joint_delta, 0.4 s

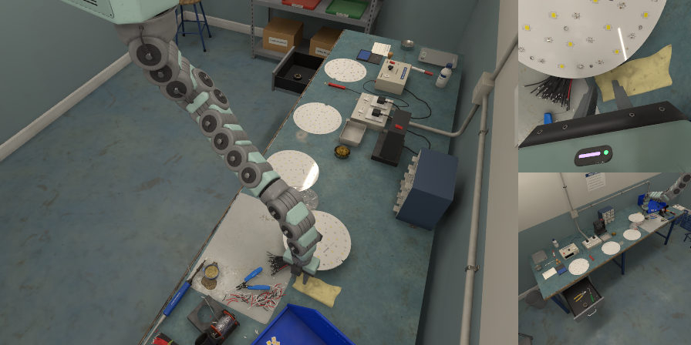R joints -44 14 28 4 40 -24 -107, 664 -40 786, 5 1 -100, 99 9 5, 32. Torso joints 416. Base. Camera 847 -532 1939, -38 53 -76, 81 58 0

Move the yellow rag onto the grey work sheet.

R515502485497479509504491 B500500500
